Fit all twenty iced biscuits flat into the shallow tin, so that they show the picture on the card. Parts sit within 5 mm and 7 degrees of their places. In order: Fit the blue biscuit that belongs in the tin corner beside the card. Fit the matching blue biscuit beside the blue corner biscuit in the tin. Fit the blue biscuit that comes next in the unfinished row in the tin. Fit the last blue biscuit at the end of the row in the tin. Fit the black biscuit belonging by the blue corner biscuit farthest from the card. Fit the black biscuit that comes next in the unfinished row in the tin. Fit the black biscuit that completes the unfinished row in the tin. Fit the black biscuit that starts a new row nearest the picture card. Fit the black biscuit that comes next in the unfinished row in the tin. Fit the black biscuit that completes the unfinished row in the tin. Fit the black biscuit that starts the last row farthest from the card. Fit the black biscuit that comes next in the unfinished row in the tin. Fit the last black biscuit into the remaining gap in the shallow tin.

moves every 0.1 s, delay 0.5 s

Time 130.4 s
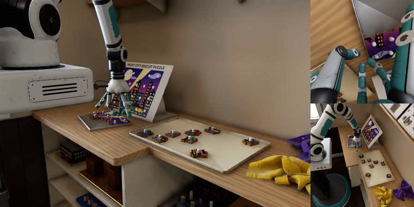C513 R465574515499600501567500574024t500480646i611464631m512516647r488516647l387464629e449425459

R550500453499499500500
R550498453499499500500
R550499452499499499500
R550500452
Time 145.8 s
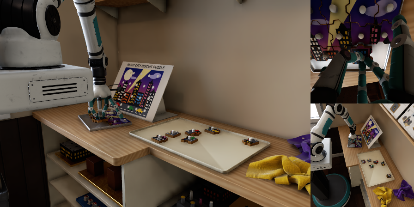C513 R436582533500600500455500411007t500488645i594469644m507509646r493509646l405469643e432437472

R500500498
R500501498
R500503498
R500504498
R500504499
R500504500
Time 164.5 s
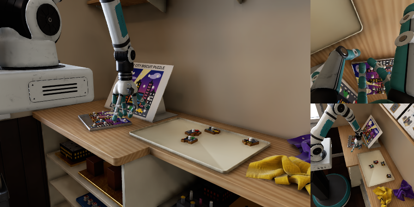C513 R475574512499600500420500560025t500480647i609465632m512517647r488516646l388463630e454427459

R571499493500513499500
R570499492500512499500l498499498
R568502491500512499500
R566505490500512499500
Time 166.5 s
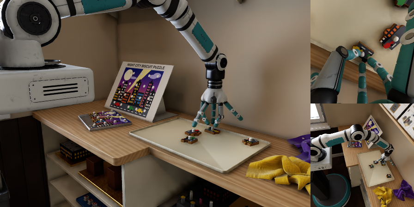C513 R561582505500600500462500593023t500481647i613463629m512516647r489516647l387463629e495462452

Rt500502499m499498499r501498499
R499498499t500506497i501500499m497495497r503495497l500500499
R499494499t500509495i498501502m495493495r505493495l504501503
R499489499t500509495i495502505l507502506
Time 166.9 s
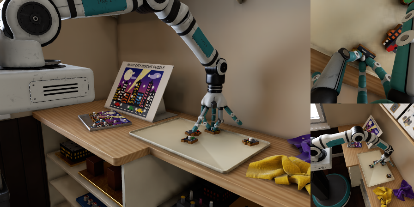C513 R561586505500600500462500593013t500486646i611464631m509512647r491512647l389464631e495464452

R497483499i493502505m495493495r505494496l506502505
R492480500i494502505l504501503
R480480502500501501500i494502504l503501502
R467482504500502501500i494502504
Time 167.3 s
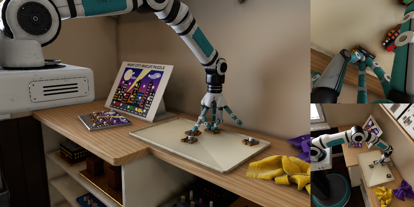C513 R561585505500600500462500593008t500489646i609465633m508510646r493509646l391465633e495463452

R452487508500502500500
R440493510500502500500i496501503
R435497510500502500500i496501502l498499498
R435499510500503501500t500509495i498501501r505494496
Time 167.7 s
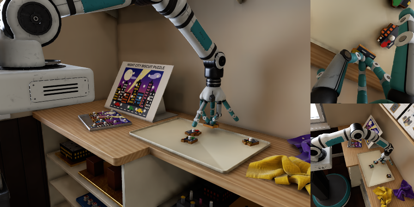C513 R556577505500600500463500593007t500489645i602467638m507510646r493509646l400467640e492456452

R435499510500503501500i501500499m494493495l497499498
R434499509500502501500i499500501m494492495r506493495
R434499509500502501500i497501501
R435499509500503500500i498500501
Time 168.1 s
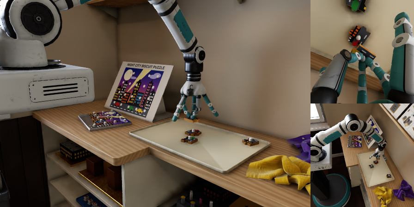C513 R532574509501600500466500594007t500489645i596469642m507510646r493509646l403468642e480442454

R435499509500503500500
R434499509500502501500i498500501
R434499510500502501500
R435499511500502501500i499501501r506494495
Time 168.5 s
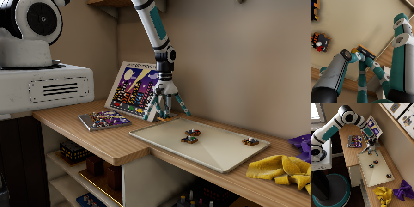C513 R503574514500600500469500595007t500489645i595469643m507510646r493509646l403468642e467433458

R435499512500502501500
R434500511500503501500
R435500511501503501500i501500499
R438500510501502501500
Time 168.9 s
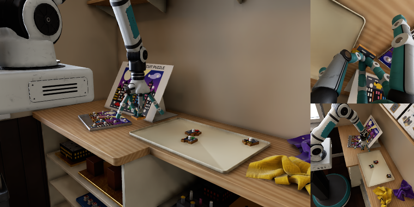C513 R474574518501600499473501596007t500489646i592470644m507510646r493509646l402468641e452429462

R447504507500502501500
R459508505i499500500
R476512503i497500501
R489513501t500508496i497501501m494494496r504495497
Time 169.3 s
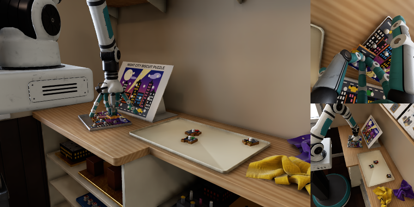C513 R441574524500600500478500597007t500489646i593470644m508510646r494509645l402468641e437428465

R497511499t500507496i497501501m495495496r504496497
R500507499t500506496r504497497
R501504499r504496497
hold
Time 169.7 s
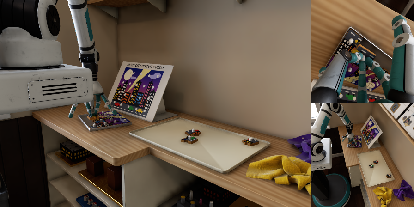C513 R426578526500600499479501598007t500489645i592470644m508510646r494509645l402468641e427431468

hold
hold
R500499498501501500500
R500499498501502500500
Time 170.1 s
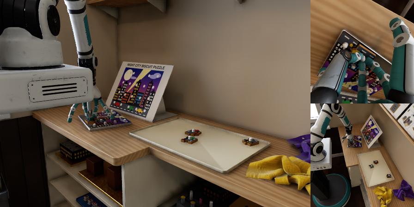C513 R426582526500600499479501598008t500489645i589471645m507510646r493509646l402468641e427434470

R500499498500502500500
R500500498
R500502498
R500503499
R500504499
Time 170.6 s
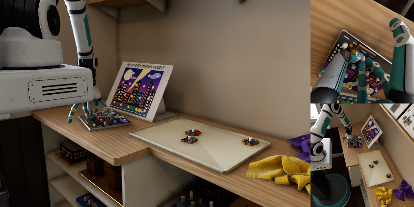C513 R426582526500600500481500598008t500489645i589471645m507510646r493509646l402468641e427434470

R500505498
R500504497
hold
hold
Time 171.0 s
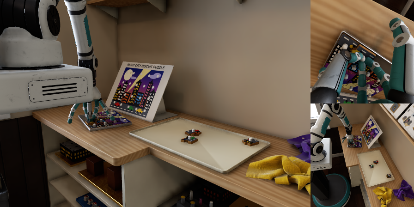C513 R426583526500600500481500598008t500489645i589471645m507510646r493509646l402468641e427435470

R500499499t500506497m496495497
R501500499t500503499m498498499r502498499l499500500
R501500499500499500500t500499500m500501500r500501500
hold
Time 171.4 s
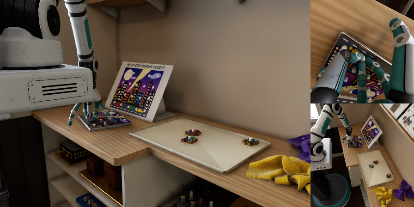C513 R426585525500600500481500598008t500489645i589471645m507510646r493509646l402468641e427436471

Rm500500499r500501499
Rt500499500m500501500r499501500l501500501
R499498499t500498500m501501500r499501500
R499494499t500494500i503499499m503504500r497505500l499499499
R500490498i512496493r496505500l492498494
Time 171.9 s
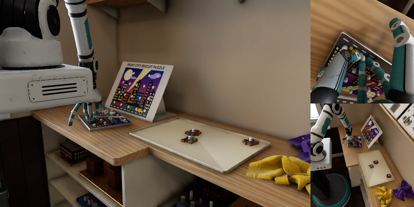C513 R426586526500600500481500598010t500488646i589471645m508511646r493510646l402468641e427436471

R503484497t500495501i513496492r497504501l493498495
R508479495i513496492m502502501r498503501l491497493
R518478491i511497493l492498494
R530482485i508497494
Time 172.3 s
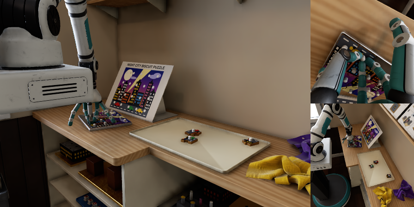C513 R426585526500600500481500598013t500486646i589471645m509512646r492511646l402468641e427435471

R544489479i507497494l496499496
R553496475l497499497
R557499474i504499497
R558499473500499499500l498499498
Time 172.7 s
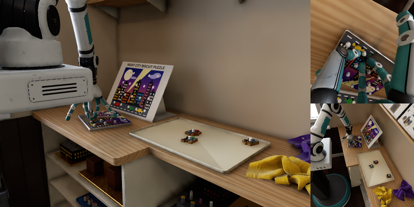C513 R430577524500600500481500598024t500480646i605466636m512516647r488516646l392465634e429429466

R557498473
R557497472
R558498471
R559499471
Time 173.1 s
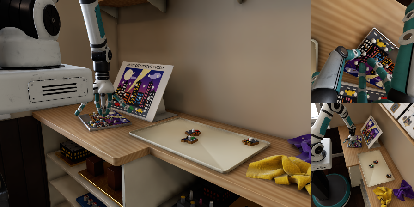C513 R449574516499600500481500598024t500480647i611463630m512516647r488517646l389464630e441425461

R558500472
R558500473500499499500
R558500473
R557500474
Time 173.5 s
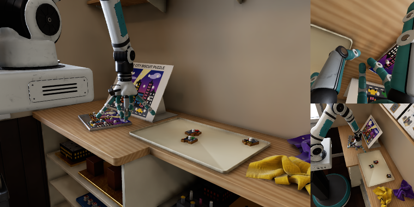C513 R474574504499600500480500598024t500480647i612464630m512516647r488517646l387463629e455424455

R556502475
R554505476
R546508478
R536509482
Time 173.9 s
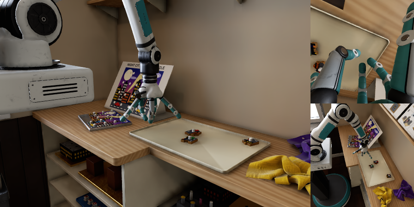C513 R504574491499600500479500598024t500480647i612464630m512516647r488517646l387463629e469426448

R522508489
R510506495
hold
hold
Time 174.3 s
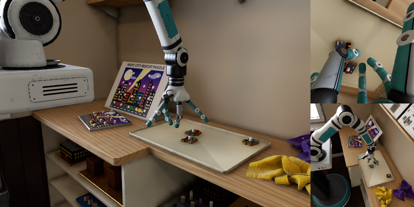C513 R525576483499600500479500598024t500480647i612464630m512516647r488517646l387463629e481431443

R500499499
R500499499500499500500
hold
R499499499500500500500
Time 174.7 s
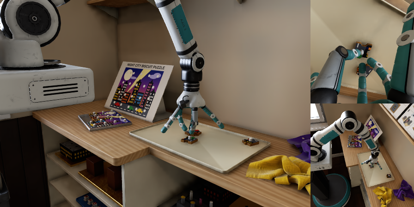C513 R533580479500600500479500598024t500480647i612464630m512516647r488517646l387463629e485434442

R500500499
R500502498
R500506498t500501500m499499500r501499500
R500510498t500503499m498498499r501498499l501500501
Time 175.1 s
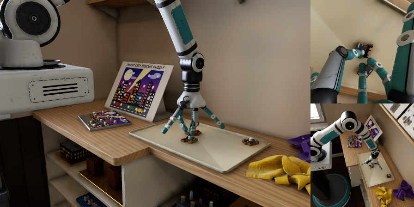C513 R533579479500600500478500598024t500480647i612464630m512516647r488517646l387463629e485434442

R500513499t500506497i498500502m496495497r503496498l505501504
R499510499t500502500i501500499m498498500r501498500l499500500
R499505498t500503501m498497501r502497501l499500499
hold
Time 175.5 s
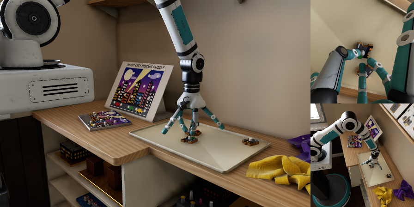C513 R533581478500600500478500598024t500480647i612464630m512516647r488516646l387463629e486435442

Rt500504500m497496500r502497500
Rt500504500m497496500r503496500
Rt500503498i499500500m498497498r502497498
R499495499t500506496i496501504m496495496r504495497l504501504
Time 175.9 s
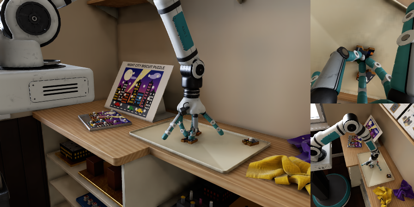C513 R533585478500600500478500598016t500485646i612464630m509513647r490513647l388464630e487438443

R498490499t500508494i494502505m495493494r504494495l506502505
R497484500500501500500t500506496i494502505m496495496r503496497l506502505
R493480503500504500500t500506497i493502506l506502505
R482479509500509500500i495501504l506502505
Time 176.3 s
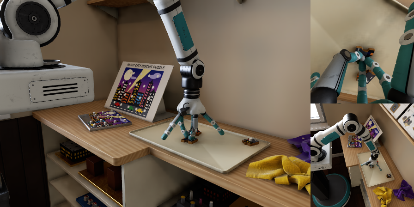C513 R533585478500600500478500598010t500487647i612464630m507510647r492511647l388464629e487438443

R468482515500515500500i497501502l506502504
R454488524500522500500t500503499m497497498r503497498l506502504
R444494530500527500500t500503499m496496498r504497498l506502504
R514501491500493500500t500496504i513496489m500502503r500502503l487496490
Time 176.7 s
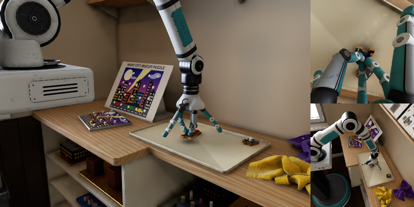C513 R532579479500600500481500598008t500488645i603467638m507510646r493510645l394466635e484434442

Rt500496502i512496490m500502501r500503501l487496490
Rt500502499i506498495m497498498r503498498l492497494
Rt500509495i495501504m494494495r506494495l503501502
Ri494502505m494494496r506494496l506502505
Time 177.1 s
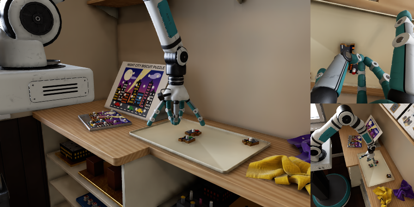C513 R513574489501600499512500599000t500494643i600468640m506506644r493507644l401468640e473427447

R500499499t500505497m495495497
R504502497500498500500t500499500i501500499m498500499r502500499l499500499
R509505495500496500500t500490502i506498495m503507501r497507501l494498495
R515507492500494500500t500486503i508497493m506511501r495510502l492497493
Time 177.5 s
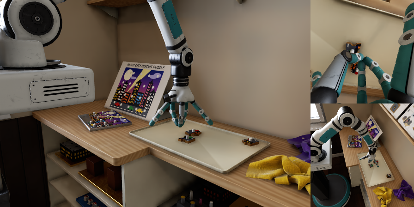C513 R523575483500600500495500600000t500494644i609465633m506506645r493507645l391465633e478429444

R517508490500492500500
R513507492501493500500m504506501
R508505494l499500499
R503502497500499500500t500499500r499501500
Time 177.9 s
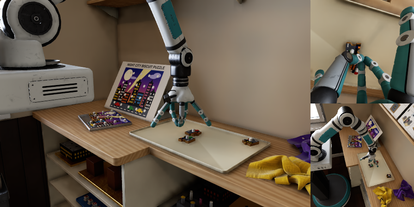C513 R525576483500600499492501600003t500492644i607466635m507507645r493507645l393465634e480430444

hold
hold
hold
R500502499
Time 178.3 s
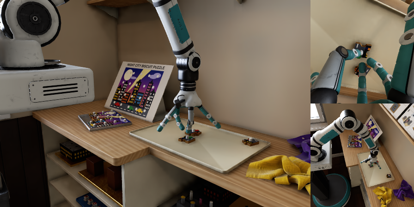C513 R531579480500600500483500599024t500480647i612463629m512516646r488516647l387463629e484434443

R500505499t500502500m499499500r501499500
R500510499t500502499r501499499l501500500
R499513499500501500500t500505498i497501503m497496498r503496498l504501503
R499510499t500502500i501500500m499498500r502498500l499500500
R500505499t500503501m498497501r502498501
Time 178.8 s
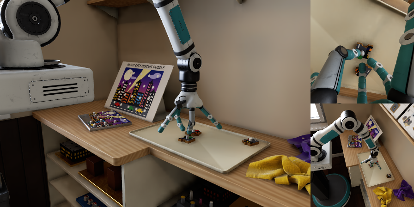C513 R531580480500600500483500599025t500480647i612463629m512516646r488516647l387463629e484434443

Rt500502501r502498501
Rt500504500m497497500r502496500
Rt500505500m496495500r503496500
Rt500501499i501500499m498498499r501498499
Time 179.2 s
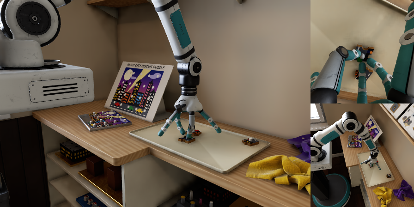C513 R531585480500600499484500599019t500483645i612464630m510514646r490514645l389464631e486437444

Rt500505497i499500501m496495497r503495497l503501503
Rt500509494i496501504m495492494r506493494l506502505
Rt500511494i493502506m494492494r506493495l506502505
R499495499i493502506l506502505
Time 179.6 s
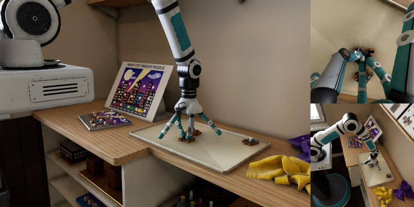C513 R531585480500600500484500599012t500486646i612464630m508512647r492511647l387464629e486438445

R499490499i494502505l506502505
R497484500500501500500i495502504l506502505
R492481502500503500500i496501503m495493495l506502504
R482480509500509500500i497501502l507502504
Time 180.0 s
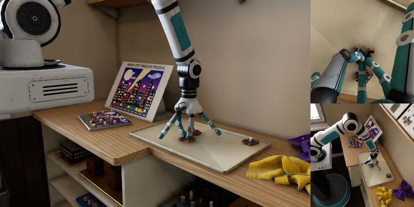C513 R531585480500600500484500599008t500488645i609464632m507509646r493509645l391465632e486438445

R469483516500515500500l507502504
R456489523500521500500r505493495l507502504
R447494528500526500500i498501501l507502504
R442497530500529500500
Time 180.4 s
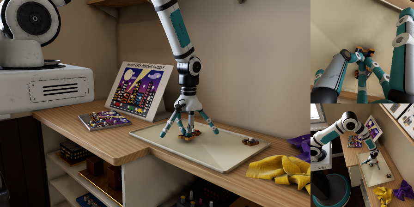C513 R530581480500600500485500599007t500489645i602467638m507509646r493510646l397467638e483433443

R439499529501529501500i497501502l504501502
R439500529501529501500i496501502
R440500530500530501500
R441499531500530500500
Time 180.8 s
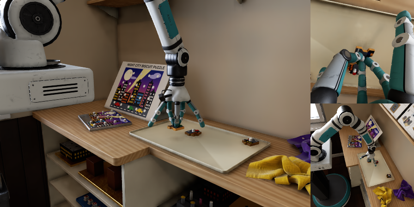C513 R514575488500600499511500599007t500489645i600468640m507509646r493509646l406469643e472427448

R441499531501530500500i497501501
R440499532501530501500
R439499532501530501500i497501502
R438499532501530501500i497501501
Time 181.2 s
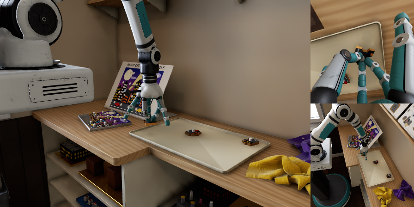C513 R484575503500600499558501582007t500489645i595469643m507509646r493509645l410471645e458426455

R438500532501529501500
R440500531501529501500
R443501529500528501500
R453504524500524501500
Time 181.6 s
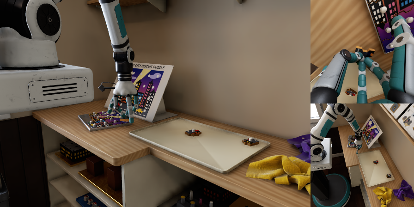C513 R461575516500600499585500553007t500489645i592470644m507509646r493509645l410471645e444427462

R464509518501518500500
R478512511501511500500
R489512504501505501500
R497510500501502501500
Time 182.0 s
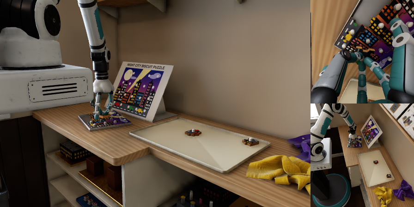C513 R431575531500600500600500506007t500489645i589471645m507509646r493509645l410471645e430432468

R499507499
hold
R500500499
hold
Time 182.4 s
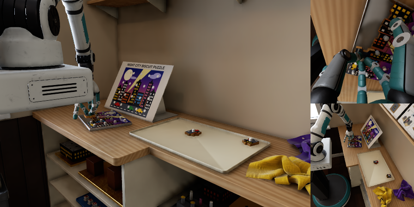C513 R420579537501600500599499488007t500489645i589471645m507509646r493509645l410471645e424438472

hold
hold
R500499500
hold
